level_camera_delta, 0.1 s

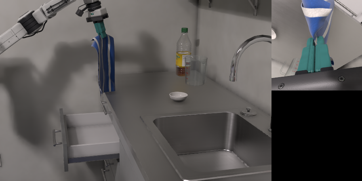R -155 252 1734, 25 97 6, -80 17 57, 5. Camera 1452, 0 29 96, 100 0 0

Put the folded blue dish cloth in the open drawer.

R467517479505527508499
